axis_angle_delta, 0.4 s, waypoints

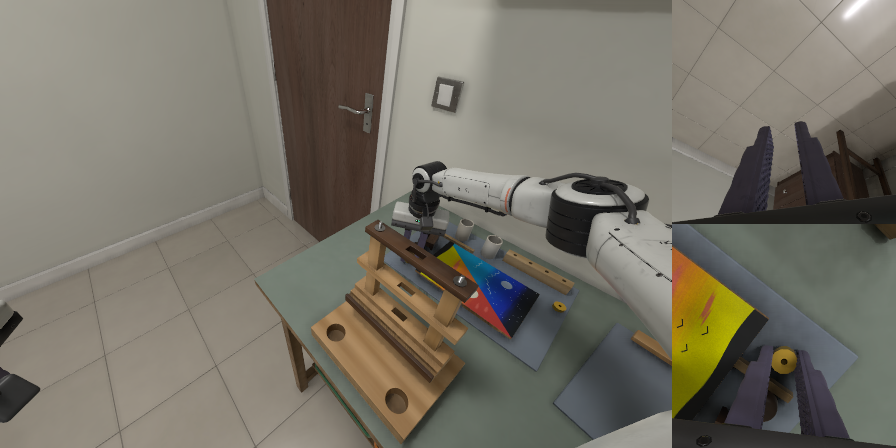R 580 -407 806, 0 0 -100, 63 78 0, 23. L 387 307 1012, 27 36 -90, -92 36 -13, 24. Base. Head -20 40. Camera 150 -29 1376, 72 -26 -64, -34 -94 0

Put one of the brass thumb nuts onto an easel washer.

right position: -1.0 1.6 9.0; rotation: 0.02 0.03 1.00 5.5; gripper: 0.0
left position: 0.0 0.0 0.0
base: 0.0 0.0 0.0
head: 0.1 0.0
